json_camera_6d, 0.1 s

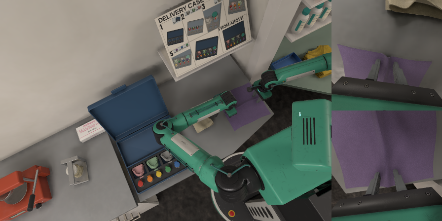R 540 -73 1418, 1 43 90, -43 -81 39, 33. L 371 8 1411, 26 30 92, -43 -82 39, 32. Base. Camera 1365, -14 -37 -92
{"right": {"position": [0.540, -0.073, 1.418], "rotation": [-0.904, 0.391, -0.175, -0.428, -0.813, 0.395], "gripper": 0.033}, "left": {"position": [0.371, 0.008, 1.411], "rotation": [-0.866, 0.493, 0.082, -0.427, -0.816, 0.390], "gripper": 0.032}, "base": [0.000, 0.000, 0.000]}

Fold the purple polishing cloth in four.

{"right": {"position": [0.540, -0.073, 1.420], "rotation": [-0.903, 0.391, -0.176, -0.428, -0.812, 0.397], "gripper": 0.033}, "left": {"position": [0.372, 0.009, 1.413], "rotation": [-0.866, 0.493, 0.082, -0.427, -0.815, 0.391], "gripper": 0.032}, "base": [0.000, 0.000, 0.000]}
